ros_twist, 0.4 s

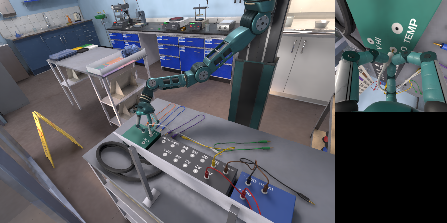R 630 -292 901, 33 39 -86, -90 39 -16, 9, tips 0 -15 137, 9 5 134, -12 7 137. Base. Camera 1043 224 1503, -59 -54 -60, -59 79 -12

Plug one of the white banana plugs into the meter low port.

twist: {linear: {x: -0.002, y: -0.001, z: 0.002}, angular: {x: -0.12, y: 0.16, z: -0.09}}
gripper: {position: 0.000}
thumb: {thumb_x: 0.000, thumb_y: 0.000, thumb_z: 0.000}
index: {index_x: 0.000, index_y: 0.000, index_z: 0.000}
middle: {middle_x: 0.003, middle_y: -0.001, middle_z: 0.000}
cmd_vel: {linear: {x: 0.000, y: 0.000}, angular: {z: 0.000}}
